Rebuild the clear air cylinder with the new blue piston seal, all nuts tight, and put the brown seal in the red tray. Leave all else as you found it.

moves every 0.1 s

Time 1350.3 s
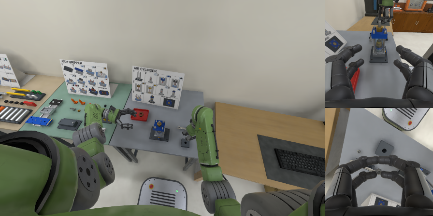C554 R546673323500600500407500464000t518495629i518504630m482511631r482488631e551632248 L453666348595526485485500401073t518544647i518456647m482457647r482544646e427614297

R476478502499483500500t500516487i500475479m500472478r500528478
R475481502499482500500t500517487i500474478m500472477r500528477
R474485504500482501500t500517486i500474477m500471476r500529476
R474488505500481501500i500473477
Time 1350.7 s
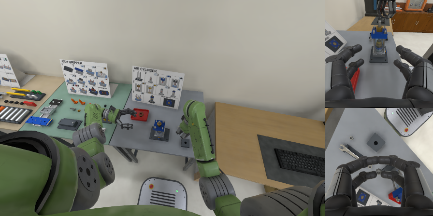C554 R535666325500600500419500441000t518495629i518504630m482511631r482488631e549627252 L453666348595526485485500401073t518544647i518456647m482457647r482544646e428614297

R474490505500481500500t500518486i500473476m500470475r500530476
R475490504500481500500t500518485i500472475m500470474r500531474
R475490504500481501500m500469474
R473491504500482501500e492487510 Le500501501
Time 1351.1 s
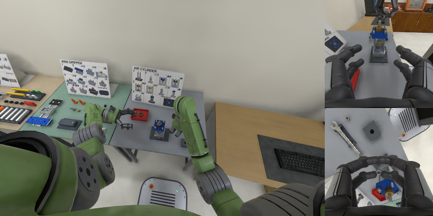C554 R524663327501600500438500421000t518495629i518504629m482511631r482488631e546623256 L453666348595526485485500401073t518544647i518456647m482457647r482544646e428614297

R472493504500483501500
R471495505501486500500
R470498507501488500500
R472501507500491501500
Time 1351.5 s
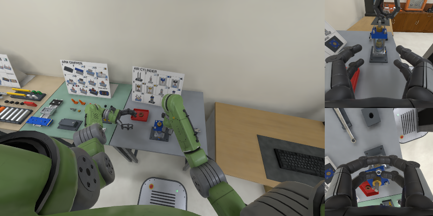C554 R512662330501600500455500411000t518495629i518504629m482511631r482488631e541620261 L453667348595526485485500401073t518544647i518456647m482457647r482544646e428615297

R478506505500493501500
R486508502
R494508500501498501500
R498505499
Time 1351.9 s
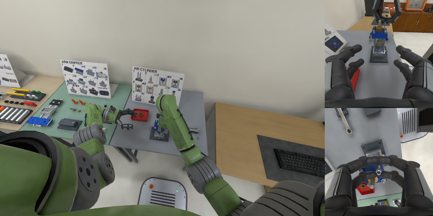C554 R506665331501600500460500408000t518495629i518504629m482511631r482488631e539621264 L454667348595526485485500401073t518544647i518456647m482457647r482544646e428615297

hold
R501500499
hold
hold
hold
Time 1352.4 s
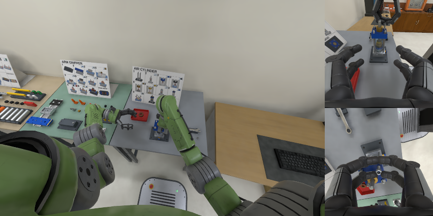C554 R506666332500600500460500408000t518495629i518504629m482511631r482488631e539622264 L453667348595526485485500401073t518544647i518456647m482457647r482544646e428615297

R501500499
R500501499
R500502499
R501502499
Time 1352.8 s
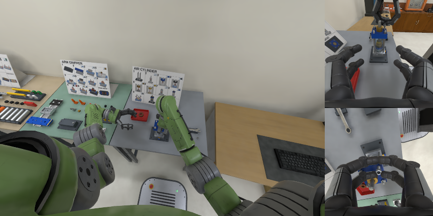C554 R506667332500600500460500408000t518495629i518504629m482511631r482488631e538622264 L453667348595526485485500401073t518544647i518456647m482457647r482544646e428615297

R501502499
R501501499500500500500
R501501499
R501501499
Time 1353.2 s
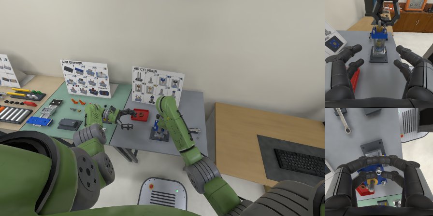C554 R506668332500600500460500408000t518495629i518504629m482511631r482488631e538623264 L453667348595526485485500401073t518544647i518456647m482457647r482544646e428615297

R501501499
hold
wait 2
R501501499
R501503499
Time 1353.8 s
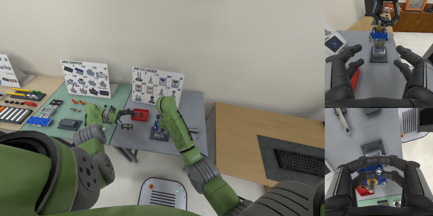C554 R506668332500600500460500408000t518495629i518504629m482511631r482488631e538623264 L453667348595526485485500401073t518544647i518456647m482457647r482544646e428615297

R501503499
R501502499
R501501499m500469473
hold
hold
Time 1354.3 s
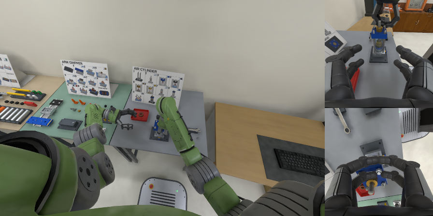C554 R506669332500600500460500408000t518495629i518504629m482511631r482488631e539624264 L453667348595526485485500401073t518544647i518456647m482457647r482544646e428615297

R499501497500520500500
R498501494500539500500
R496501494500548500500
R495501495500549500500
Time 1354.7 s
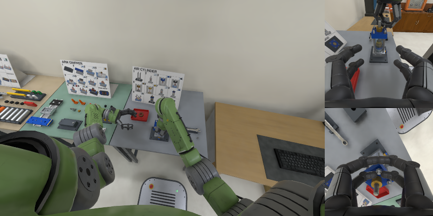C554 R505669331500600500425500433000t518495629i518504629m482511631r482488631e538626263 L453667348595526485485500401073t518544647i518456647m482457647r482544646e428615297

R494501496500549500500
R494501497499546500500
R497501498499530500500
hold
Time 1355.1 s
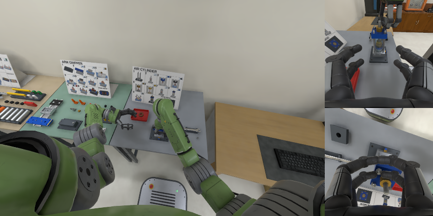C554 R502669330500600500401500487000t518495629i518504629m482511631r482488631e537628264 L453667348595526485485500401073t518544647i518456647m482457647r482544646e428615297

R501501499500502500500
R501501499
hold
Rm500469474r500530475
Rt500512490i500480483m500476481r500524482
Rt500500497i500497495m500491493r500510493
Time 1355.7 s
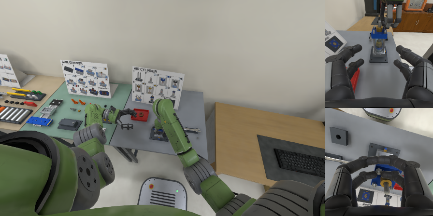C554 R502669330500600500401500489000t518495629i518504629m482511631r482488631e537628264 L453667348595526485485500401073t518544647i518456647m482457647r482544646e428615297

Rt500491501i500510501m500503499r500498499
Rt500491502i500512502m500505500r500496500
Rm500505500
Ri500505501
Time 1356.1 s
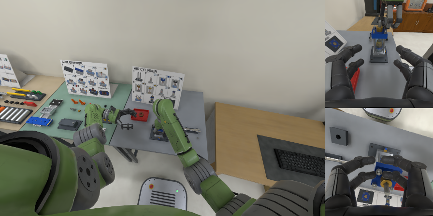C554 R502669329500600500401500489010t518486630i518512630m482514630r482486630e537628264 L453667348595526485485500401073t518544647i518456647m482457647r482544646e428615297

Rm500501500
R501499498500497500500
R504499499500481500500
R507499500500463500500
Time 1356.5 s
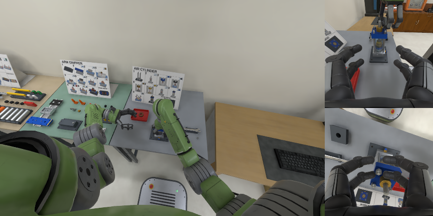C554 R503669329500600500402500478014t518485631i518515630m482516630r482484631e537628264 L453667348595526485485500401073t518544647i518456647m482457647r482544646e428615297

R508500502500453500500
R507500504500452500500
R506500504500452500500
R505499504500455500500
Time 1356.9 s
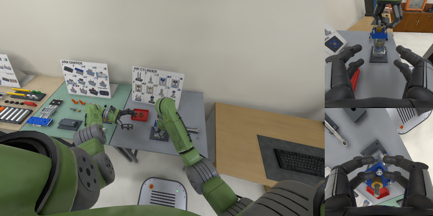C554 R505670331500600500438500422014t518485631i518515630m482516630r482484631e538625264 L453667348595526485485500401073t518544647i518456647m482457647r482544646e428615297

R504499502500470500500
R502499500
hold
hold
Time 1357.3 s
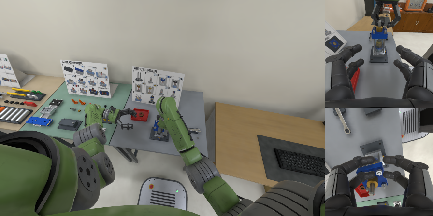C554 R506669332500600500460500408014t518485631i518515630m482516630r482484631e539624264 L453667348595526485485500401073t518544647i518456647m482457647r482544646e428615297

Rt500506500i500495500m500495500r500505500
hold
R500500499i500495500r500505500
Rt500504500i500495500m500500501r500505500
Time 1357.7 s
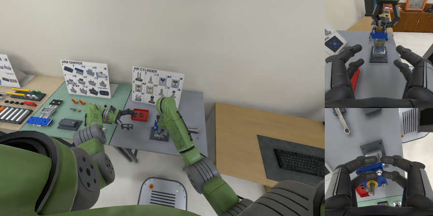C554 R506669332500600500460500408004t518491631i518510631m482513631r482488631e538624264 L453667348595526485485500401073t518544647i518456647m482457647r482544646e428615297

Rt500503500i500495500m500501500r500500499
Rt500503500i500495500
Rt500499499i500500499m500499499r500502499
Rt500502497i500496497m500493497r500507497
hold
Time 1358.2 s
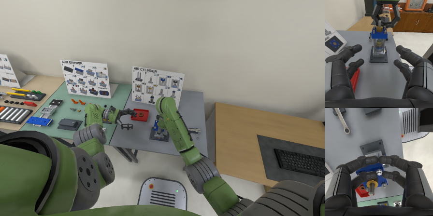C554 R506669332500600500460500408000t518492631i518507630m482513630r482488630e538624264 L453667348595526485485500401073t518544647i518456647m482457647r482544646e428615297

hold
Rt500502499
hold
R500500497500510500500
R499500495500529500500
R497500493500543500500
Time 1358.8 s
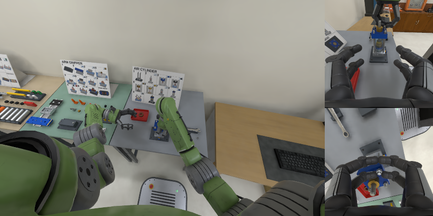C554 R505669331500600500444500417000t518493629i518506629m482512630r482489630e538625264 L453667348595526485485500401073t518544647i518456647m482457647r482544646e428615297

R495500494500548500500
R494500495500548500500r500507497
R493500496500548500500
R494500497500538500500t500502499i500496498m500494497r500508497
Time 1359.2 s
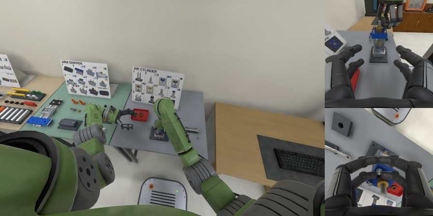C554 R503669330500600500404500472000t518493629i518506629m482512630r482488631e537628264 L453667348595526485485500401073t518544647i518456647m482457647r482544646e428615297

R497500498500520500500t500503498i500495497m500493496r500509496
Ri500494497m500492496r500510495
Rt500504498m500491496r500511495
Ri500493496m500491495r500512494
Rt500503498i500495497m500492496r500510495
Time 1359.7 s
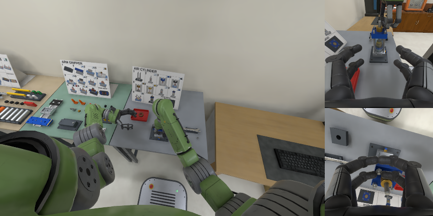C554 R502669329501600500401501489000t518493629i518505629m482512630r482488631e537629264 L453667348595526485485500401073t518544647i518456647m482457647r482544646e428615297

Rt500498500i500501499m500496498r500505497
Rt500493501i500508501m500502500r500499499
Rt500492501i500510501m500504500r500496499
Ri500509502r500496500
Ri500505501
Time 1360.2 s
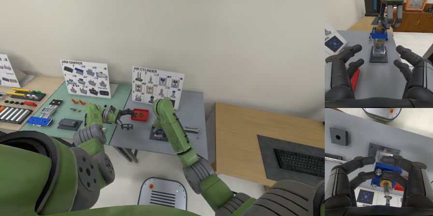C554 R502669329500600500401500489010t518486630i518512630m482514630r482486630e537629264 L453667348595526485485500401073t518544647i518456647m482457647r482544646e428615297

hold
hold
R503499499500490500500r500501500
R506500500500471500500
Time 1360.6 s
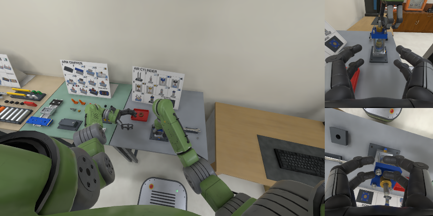C554 R502670329501600500401500484015t518485630i518515630m482516630r482484630e537629264 L453667348595526485485500401073t518544647i518456647m482457647r482544646e428615297

R507500501500457500500
R507499502500452500500
R507499504500451500500
R506499505500451500500
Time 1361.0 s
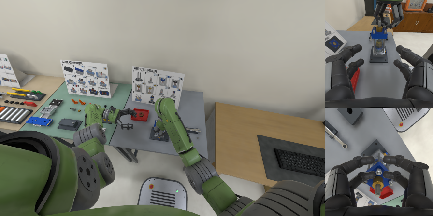C554 R505669331501600500431500427015t518485630i518516630m482516630r482485630e538626264 L453667348595526485485500401073t518544647i518456647m482457647r482544646e428615297

R504500503500462500500
R502499501500481500500
R501499499500495500500
R501499499
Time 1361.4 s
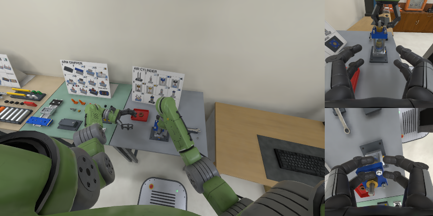C554 R506670332501600499460500408015t518485630i518516630m482516630r482485630e538624264 L453667348595526485485500401073t518544647i518456647m482457647r482544646e428615297

hold
Rt500505500i500495500m500495500r500505500
hold
Ri500495500m500495500
Rt500503500i500495500m500501500r500499500
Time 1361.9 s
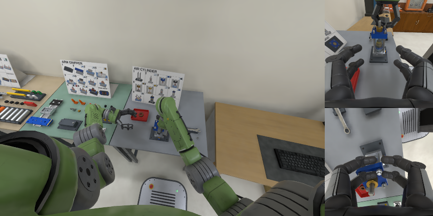C554 R506669332501600500460500408006t518489630i518511631m482513631r482488631e538624264 L453667348595526485485500401073t518544647i518456647m482457647r482544646e428615297

Rt500503500i500495500m500500499r500499500
Rt500503500i500495500
Rt500504500i500496500
Rt500504500i500497500
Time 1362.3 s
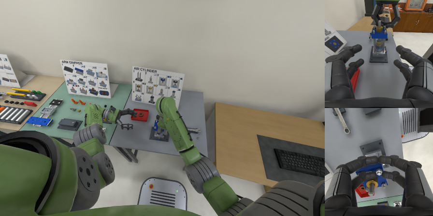C554 R506670332501600500460500408000t518493631i518506631m482513630r482487631e538625264 L453667348595526485485500401073t518544647i518456647m482457647r482544646e428615297

Rt500501499i500496498m500497499r500504498
Rt500501498i500494496m500495498r500506497
Rt500502497i500493496m500494498r500507497
Rt500503498m500494498
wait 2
R500500497500510500500
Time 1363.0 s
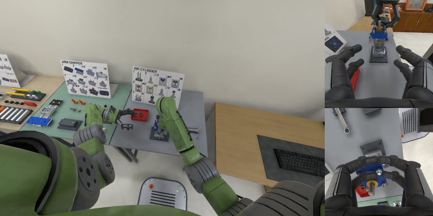C554 R506669332501600500459500409000t518493630i518505630m482512630r482488630e538624264 L453667348595526485485500401073t518544647i518456647m482457647r482544646e428615297

R499500495500529500500
R497500493500543500500
R495501493501548500500
R494501494500548500500
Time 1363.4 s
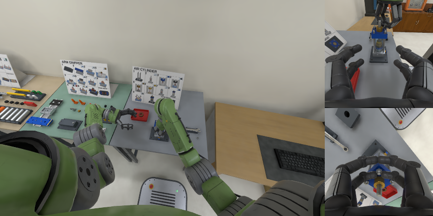C554 R504669330501600500419501441000t518493630i518505630m482512630r482488630e538627263 L453667348595526485485500401073t518544647i518456647m482457647r482544646e428615297

R493501495500548501500m500494497
R494501497500538500500t500504498i500494497m500494497r500507497
R497500498500520500500i500493496m500493496r500508496
Rt500505497i500492495m500492496r500509496
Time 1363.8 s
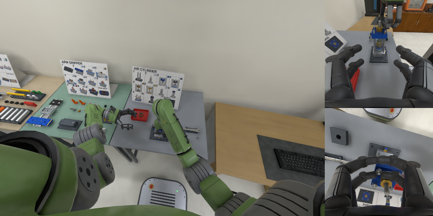C554 R502669329501600500401501489000t518493630i518505630m482512630r482488630e537629264 L453667348595526485485500401073t518544647i518456647m482457647r482544646e428615297

Ri500491495r500510495
Rt500506496i500491494m500491495r500511494
Rt500505497i500493495m500492495r500510495
Rt500499499i500500498m500497498r500505498
Rt500493500i500508500m500502500r500499500
Rt500492501i500511501m500504501r500497500
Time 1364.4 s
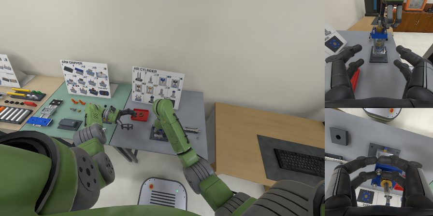C554 R502669329500600500401500489003t518489630i518508630m482512630r482487630e537629264 L453667348595526485485500401073t518544647i518456647m482457647r482544646e428615297

Rm500505501r500496500
Rm500503501
Ri500502500m500501500
hold
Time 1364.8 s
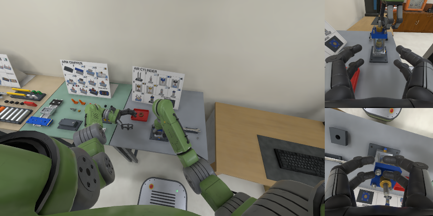C554 R502670329500600500401500489014t518485631i518515631m482516631r482484630e537629264 L453667348595526485485500401073t518544647i518456647m482457647r482544646e428615297

R503500499500490500500r500501500
R506500500500471500500r500501500
R507499501500457500500
R507499503500452500500
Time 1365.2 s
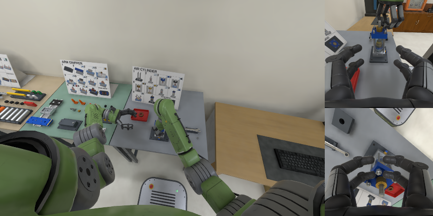C554 R504670330500600500415500448014t518485631i518515631m482515631r482485630e538628263 L453667348595526485485500401073t518544647i518456647m482457647r482544646e428615297

R507500504500451500500
R506499505500451500500
R505499503500462500500
R503499501500481500500
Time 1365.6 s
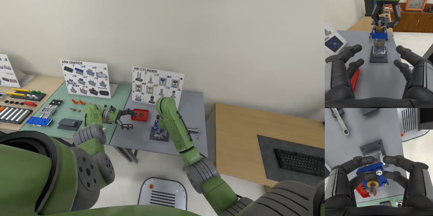C554 R506670332500600500459500409014t518485631i518515631m482515631r482485630e538625264 L453667348595526485485500401073t518544647i518456647m482457647r482544646e428615297

hold
hold
hold
Rt500505500i500495500m500495500r500505500
hold
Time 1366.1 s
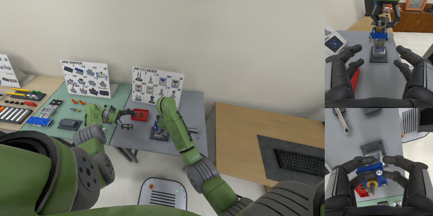C554 R506670332500600500460500408013t518486631i518515631m482515631r482485630e538625264 L453667348595526485485500401073t518544647i518456647m482457647r482544646e428615297

Rt500505500i500495500m500495500r500505500
Rt500504500i500495500m500500499r500501500
Rt500504500i500495500m500500499r500500499
Rt500504500i500495500
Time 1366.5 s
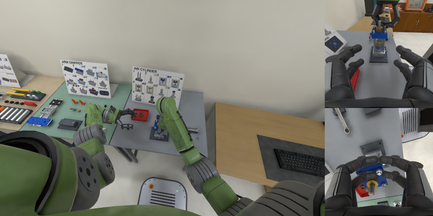C554 R506669332500600500460500408000t518493631i518508631m482513631r482488631e538625264 L453667348595526485485500401073t518544647i518456647m482457647r482544646e428615297

Rt500504500i500496500
Rt500502497i500495496m500494497r500506497
Rt500501497
Rt500502497i500494496m500493497r500507498
hold
Rt500503499r500507498
R499501497500510500500t500504498i500494497m500492496r500508496
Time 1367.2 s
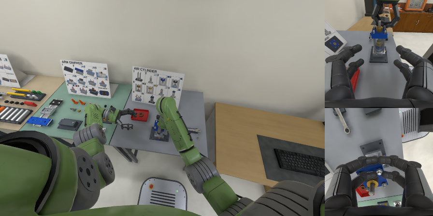C554 R506669332500600500460500408000t518493630i518505630m482513630r482489630e538625264 L453667348595526485485500401073t518544647i518456647m482457647r482544646e428615297

R498501494500529500500m500491496r500509496
R496501493500543500500t500505498i500493496m500490496
R495501493500548500500t500505497i500492495m500489495r500510495
R494501494500549500500t500506497i500491495m500489494r500511494
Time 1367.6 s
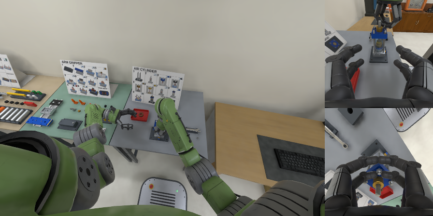C554 R504669330500600500420500440000t518494630i518505630m482512631r482489631e538628264 L453667348595526485485500401073t518544647i518456647m482457647r482544646e427615297

R493501495500549500500t500506496i500490494m500488493r500512493
R494501496499539500500m500487493r500513493
R496501497499520500500t500507495i500489493r500514492
Ri500488493m500486492r500515492
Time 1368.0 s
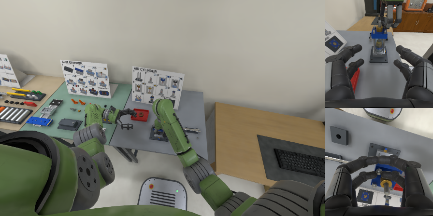C554 R502669329501600500401501488000t518494630i518505629m482512631r482488630e537629264 L453667348595526485485500401073t518544647i518456647m482457647r482544646e427615297

Rt500508495i500488492m500485491r500516491
R500501498500500501500i500487492r500517491
Rt500509494i500486491m500484490r500518490
Rm500483490
